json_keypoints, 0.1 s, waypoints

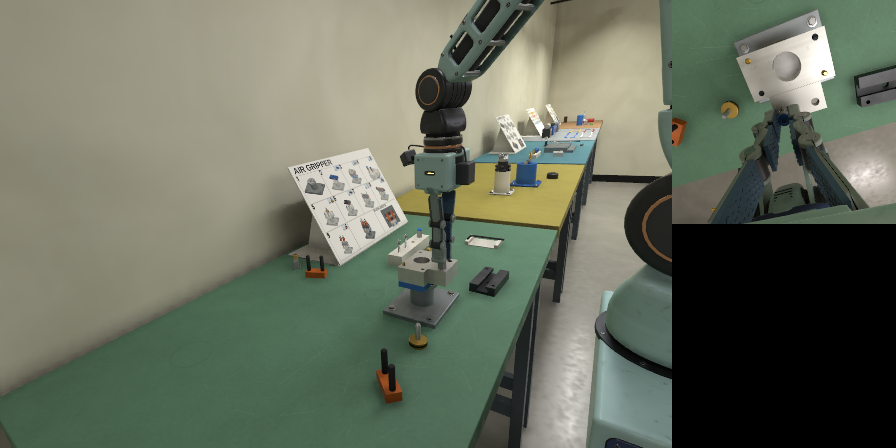R 343 -119 139, 0 0 -100, -7 -100 0, 12. Base. Camera 115 488 400, 58 -76 -30, -80 -59 -8
{"arm": {"points": [342.8, -119.4, 259.2, 344.0, -103.2, 139.2, 341.7, -135.4, 139.2]}, "base": [0.0, 0.0, 0.000]}

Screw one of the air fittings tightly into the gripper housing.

{"arm": {"points": [342.7, -118.7, 259.6, 349.9, -111.5, 139.6, 335.6, -126.0, 139.6]}}
